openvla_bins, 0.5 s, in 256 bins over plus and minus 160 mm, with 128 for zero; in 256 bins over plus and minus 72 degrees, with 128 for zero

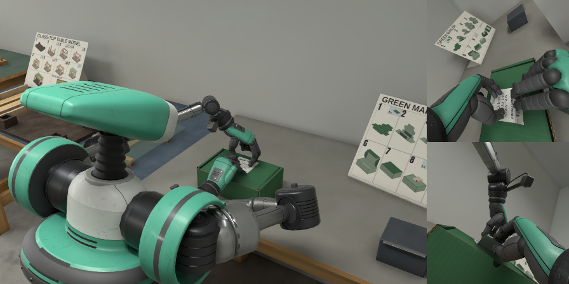R 65 79 1364, 54 -1 84, 22 -96 -15, 0, tips 13 40 123, 23 51 125, 6 50 125, -10 43 56, -22 42 51. L 98 65 1410, 3 87 49, -99 -4 13, 29, tips 11 -27 124, 24 -71 125, 6 -71 125, -10 -40 66, -21 -39 60. Base. Camera 1629, -2 -88 -48

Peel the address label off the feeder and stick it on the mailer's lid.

128 128 128 128 128 128 0 128 125 129 128 129 128 128 130 129 128 128 128 128 128 128 128 128 128 128 128 128 103 131 131 128 128 128 128 128 128 128 128 128 128 128 128 128 128 128 128
